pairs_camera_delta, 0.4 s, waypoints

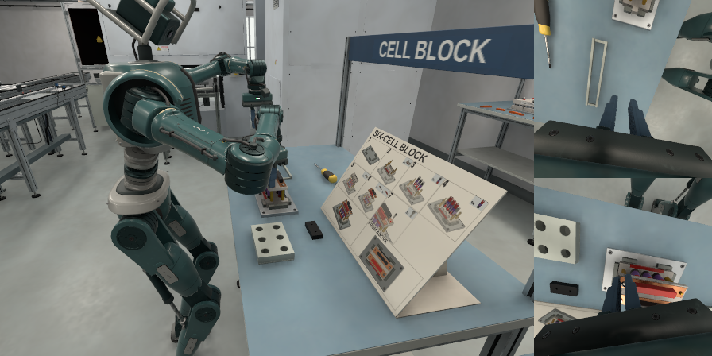R 10 15 897, 0 91 42, -57 -35 75, 8. L -37 -210 1137, 1 91 42, -98 8 -16, 20. Base. Camera 484, -1 -91 -42

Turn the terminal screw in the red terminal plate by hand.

R: position x=+4 y=+1 z=-2 rotation rx=-0.1 ry=-19.5 rz=-9.3 grip=+15 | L: position x=+0 y=+0 z=+0 rotation rx=+0.0 ry=+0.0 rz=+0.1 | base forward=+0 left=+0 turn_left=+0.0
